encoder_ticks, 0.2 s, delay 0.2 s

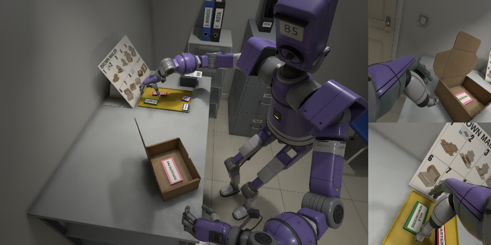R joints 42 65 -11 94 40 -69 47, 515 -510 66, 1 -1 -100, 82 -58 2, 95, tips 15 -8 124, 24 102 125, 7 102 126, -10 40 66. L joints 56 42 -9 80 98 -66 0, 574 237 141, -6 -81 -59, -97 17 -14, 40, tips 15 -19 125, 22 -75 125, 4 -74 125, -13 -75 122. Torso joints 421. Base. Camera 740 446 805, -31 -63 -71, -92 39 4
2525,2791,1918,3112,2498,1265,2584,95,15,-8,124,24,102,125,7,102,126,-10,40,66,2680,2530,1949,2960,3168,1301,2051,40,15,-19,125,22,-75,125,4,-74,125,-13,-75,122,421,0,0,2048

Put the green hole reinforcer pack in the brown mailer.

2502,2753,1902,3070,2456,1322,2585,96,15,-9,125,24,103,126,7,103,125,-10,40,66,2680,2530,1949,2960,3168,1301,2051,40,15,-19,125,22,-75,125,4,-74,125,-13,-75,122,421,0,0,2048
